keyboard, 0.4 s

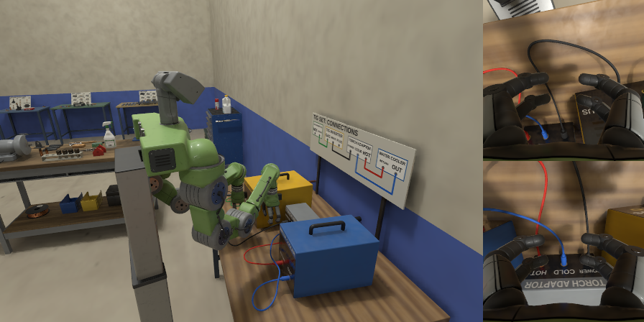R 128 735 1141, 1 100 1, -21 -1 98, 50, tips 18 -33 132, 18 33 132, -18 33 132, -18 -33 132. L -35 757 1216, 0 100 -1, -5 1 100, 40, tips 18 28 131, 18 -28 131, -18 -28 131, -18 28 131. Base. Camera 877, -1 35 94, 100 2 0

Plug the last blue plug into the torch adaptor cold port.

R> a7 r3 s1
